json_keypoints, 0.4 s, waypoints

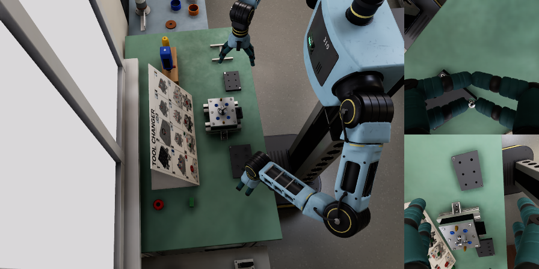R 301 -233 1030, 3 13 -99, -98 20 0, 112, tips 19 -66 131, 19 66 131, -19 66 131, -19 -66 131. L 298 252 892, 0 0 -100, 68 73 0, 0, tips 19 6 108, 19 -7 108, -19 -11 109, -19 12 109. Base. Camera 482 577 2106, -1 -41 -91, -100 8 -2
{"right": {"points": [297.3, -249.6, 1149.3, 365.3, -246.6, 1030.6, 236.3, -220.3, 1030.3], "thumb": [18.7, -66.1, 131.3], "index": [18.6, 66.0, 131.3], "middle": [-18.6, 66.2, 130.9], "ring": [-18.6, -66.0, 131.5]}, "left": {"points": [297.9, 251.7, 1012.1, 304.7, 258.9, 892.1, 291.1, 244.2, 892.1], "thumb": [18.6, 5.9, 108.1], "index": [18.6, -6.7, 107.8], "middle": [-18.6, -11.4, 108.8], "ring": [-18.6, 11.8, 108.7]}, "base": [0.0, 0.0, 0.000]}

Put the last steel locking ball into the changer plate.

{"right": {"points": [297.3, -250.1, 1149.2, 365.4, -247.0, 1030.5, 236.3, -220.7, 1030.2], "thumb": [18.7, -66.5, 131.3], "index": [18.6, 66.3, 131.2], "middle": [-18.6, 65.7, 131.4], "ring": [-18.6, -66.3, 131.4]}, "left": {"points": [335.9, 116.5, 1056.3, 345.3, 120.3, 936.4, 326.4, 113.8, 936.3], "thumb": [18.6, 5.3, 107.3], "index": [18.6, -5.3, 107.1], "middle": [-18.6, -7.7, 106.2], "ring": [-18.6, 8.1, 106.1]}, "base": [0.0, -0.1, 0.000]}
